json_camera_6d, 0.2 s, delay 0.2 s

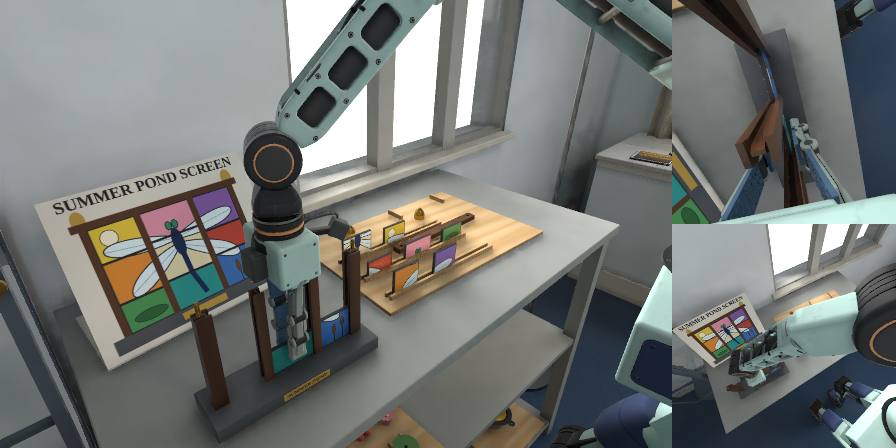R -67 168 619, 3 89 46, 61 35 -72, 22. Base. Camera 504, -3 -89 -46
{"arm": {"position": [-0.067, 0.168, 0.619], "rotation": [0.794, -0.296, 0.530, 0.607, 0.347, -0.715], "gripper": 0.022}, "base": [0.000, 0.000, 0.000]}

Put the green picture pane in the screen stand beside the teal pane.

{"arm": {"position": [-0.069, 0.104, 0.585], "rotation": [0.794, -0.302, 0.528, 0.607, 0.348, -0.715], "gripper": 0.022}, "base": [0.000, 0.000, 0.000]}
